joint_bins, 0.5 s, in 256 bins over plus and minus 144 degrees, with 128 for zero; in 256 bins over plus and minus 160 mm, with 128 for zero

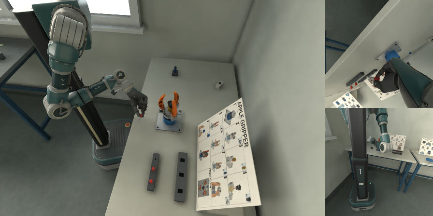R joints -32 13 -21 127 -58 -84 -38, 263 -280 905, 2 -99 -16, 73 13 -67, 2, tips 15 35 125, 16 59 126, 7 45 65, -10 42 58, -22 41 53. Torso joints 814. Base. Camera 269 -827 1653, 12 60 -79, 98 -21 -1

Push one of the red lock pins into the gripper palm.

145 124 116 113 126 118 106 1 128 128 128 128 128 128 128 128 128 128 128 128 128 128 128 128 128 128 128
